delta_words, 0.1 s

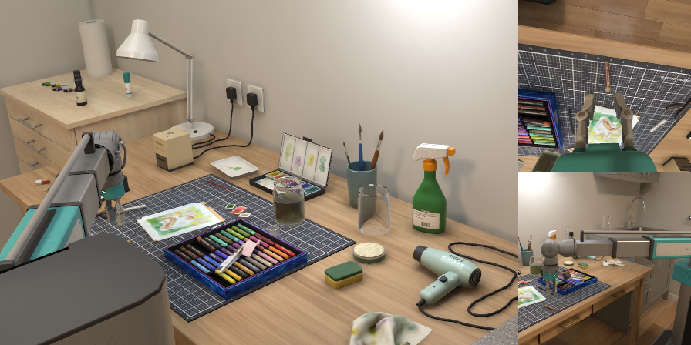R -407 738 1555, 0 100 0, -75 0 66, 26. Camera 826, -3 38 92, 100 7 0

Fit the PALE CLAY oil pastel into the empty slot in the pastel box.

R down 24
